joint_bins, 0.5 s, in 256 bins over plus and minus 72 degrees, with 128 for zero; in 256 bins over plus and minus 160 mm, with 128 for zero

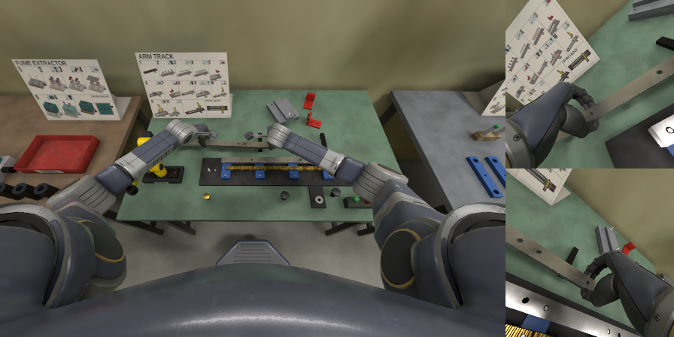R joints 24 48 -87 71 14 -60 65, 577 -81 74, 1 -2 -100, 100 -6 1, 23, tips 15 27 124, 24 65 126, 6 65 126, -10 42 56, -22 41 51. L joints 47 52 -92 70 33 -43 37, 594 218 69, 0 -2 -100, -100 5 0, 23, tips 15 -28 124, 24 -66 125, 7 -66 126, -11 -43 56, -22 -42 50. Torso joints 755. Base. Head 0 62. Camera 100 1 746, 47 0 -88, 0 -100 0

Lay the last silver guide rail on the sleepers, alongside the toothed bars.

178 124 107 158 129 132 111 20 128 128 128 128 128 128 128 128 128 128 128 128 128 128 128 120 115 125 152 99 102 158 21 128 128 128 128 128 128 128 128 128 128 128 128 128 128 128 127 128 128 128 128 128
